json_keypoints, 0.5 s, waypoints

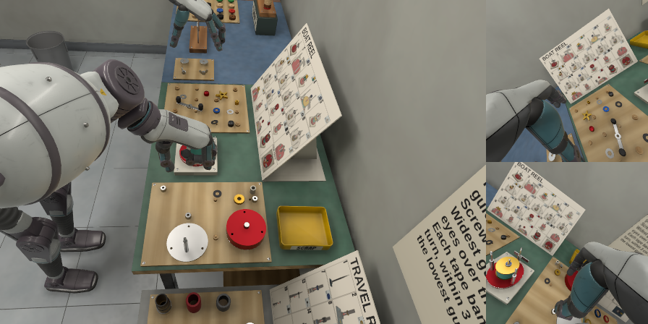R 599 -167 168, 1 -1 -100, 100 5 1, 42, tips 22 14 154, 21 99 155, 9 54 93. L 606 303 187, -1 0 -100, -100 1 1, 119, tips 21 14 152, 30 -130 154, 6 -130 154. Base. Camera 643 -603 728, 11 62 -78, 99 -7 8
{"right": {"points": [598.1, -166.0, 287.9, 567.6, -168.3, 167.7, 629.9, -165.4, 168.1], "thumb": [21.5, 13.7, 153.6], "index": [21.3, 98.8, 154.7], "middle": [8.8, 54.2, 92.8]}, "left": {"points": [607.3, 302.5, 307.2, 536.7, 303.2, 187.8, 675.7, 301.9, 186.5], "thumb": [21.4, 13.5, 151.9], "index": [29.9, -129.6, 153.6], "middle": [5.8, -130.1, 154.5]}, "base": [0.0, 0.0, 0.000]}

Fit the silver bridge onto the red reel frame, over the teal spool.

{"right": {"points": [595.9, -203.3, 270.9, 578.9, -211.3, 150.7, 614.7, -195.8, 151.0], "thumb": [21.5, 31.7, 153.6], "index": [22.4, 84.6, 154.7], "middle": [8.8, 54.2, 92.9]}, "left": {"points": [607.3, 302.4, 307.4, 536.7, 303.2, 188.0, 675.7, 302.0, 186.8]}, "base": [0.0, -0.1, 0.000]}
